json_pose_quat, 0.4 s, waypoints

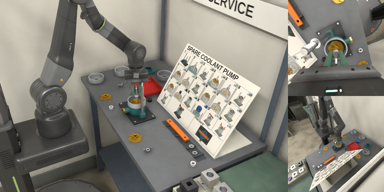R 464 5 110, 0 0 -100, -94 35 0, 20. Base. Camera -43 -1059 873, 38 74 -55, 89 -46 0
{"arm": {"position": [0.464, 0.005, 0.110], "rotation": [0.001, 0.571, -0.821, 0.000], "gripper": 0.020}, "base": [0.000, 0.000, 0.000]}

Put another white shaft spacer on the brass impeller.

{"arm": {"position": [0.464, 0.004, 0.084], "rotation": [0.000, 0.571, -0.821, 0.001], "gripper": 0.000}}
